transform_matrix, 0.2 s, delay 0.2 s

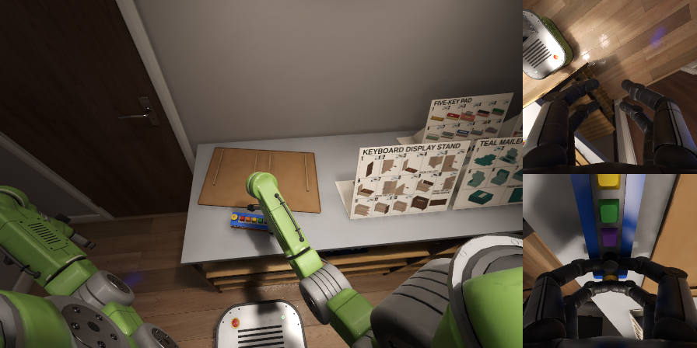R 420 -110 44, -6 -29 -96, 98 -21 0, 16, tips 18 -15 131, 18 17 130, -18 5 131, -18 -6 131. L 363 535 139, 0 0 -100, 54 84 0, 31, tips 18 23 147, 18 -23 147, -18 -24 146, -18 23 146. Base. Head -6 52. Camera 108 -5 766, 61 -6 -79, -10 -100 0
right matrix: 0.200 0.978 -0.063 0.420 0.935 -0.210 -0.287 -0.110 -0.294 -0.002 -0.956 0.044; gripper: 0.016; thumb: 0.018 -0.015 0.131; index: 0.018 0.017 0.130; middle: -0.018 0.005 0.131; ring: -0.018 -0.006 0.131
left matrix: -0.844 0.536 0.001 0.363 0.536 0.844 0.001 0.535 0.000 0.001 -1.000 0.139; gripper: 0.031; thumb: 0.018 0.023 0.147; index: 0.018 -0.023 0.147; middle: -0.018 -0.024 0.146; ring: -0.018 0.023 0.146
base: 0.000 0.000 0.000
head: -0.096 0.909

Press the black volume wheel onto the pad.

right matrix: 0.201 0.978 -0.063 0.421 0.935 -0.210 -0.286 -0.110 -0.292 -0.002 -0.956 0.045; gripper: 0.021; thumb: 0.018 -0.018 0.130; index: 0.018 0.020 0.130; middle: -0.018 0.008 0.131; ring: -0.018 -0.008 0.131
left matrix: -0.844 0.536 0.000 0.363 0.536 0.844 0.002 0.535 0.001 0.002 -1.000 0.139; thumb: 0.019 0.023 0.147
head: -0.097 0.908
